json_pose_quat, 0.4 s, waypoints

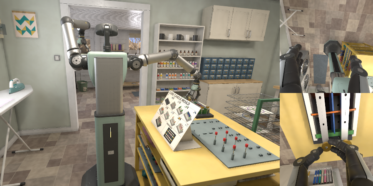R 90 -867 946, -1 2 -100, 6 100 2, 18, tips 0 -17 144, 23 13 145, 0 18 146, -23 89 140. L 506 225 1360, 0 0 -100, 0 -100 0, 126, tips 0 76 145, 23 -74 147, 0 -74 147, -23 -74 147. Base. Camera -1354 72 1432, 94 -24 -26, -24 -97 3
{"right": {"position": [0.090, -0.867, 0.946], "rotation": [0.004, -0.029, -1.000, -0.012], "gripper": 0.018, "thumb": [0.000, -0.017, 0.144], "index": [0.023, 0.013, 0.145], "middle": [0.000, 0.018, 0.146], "ring": [-0.023, 0.089, 0.140]}, "left": {"position": [0.506, 0.225, 1.360], "rotation": [0.001, -1.000, 0.000, 0.000], "gripper": 0.126, "thumb": [0.000, 0.076, 0.145], "index": [0.023, -0.074, 0.147], "middle": [0.000, -0.074, 0.147], "ring": [-0.023, -0.074, 0.147]}, "base": [0.000, 0.000, 0.000]}

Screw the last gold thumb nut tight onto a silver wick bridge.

{"right": {"position": [0.087, -0.873, 0.945], "rotation": [0.004, -0.432, -0.902, -0.010], "gripper": 0.003, "thumb": [0.000, -0.009, 0.141], "index": [0.023, 0.009, 0.144], "middle": [0.000, 0.008, 0.143], "ring": [-0.023, 0.090, 0.140]}, "left": {"position": [0.507, 0.224, 1.360], "rotation": [0.000, -1.000, 0.000, -0.001]}}
